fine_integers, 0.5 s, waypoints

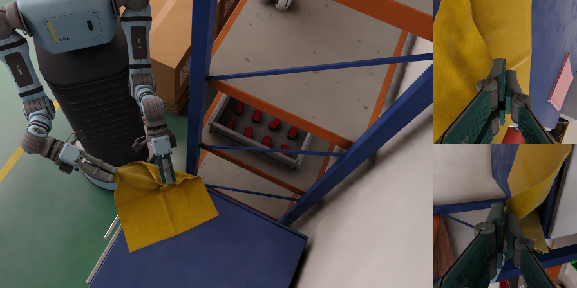R 572 -14 1226, 58 76 -29, -20 -21 -96, 2. L 623 153 1173, 77 -3 -63, 63 -2 77, 0. Camera 1025 68 2367, -36 21 -91, 33 94 8
57217,-1394,122609,-17747,6340,-4267,162,62314,15264,117325,17171,16618,7814,0

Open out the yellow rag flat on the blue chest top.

57200,-1400,122620,-17755,6328,-4270,0,62816,14832,116500,17263,16266,7770,0
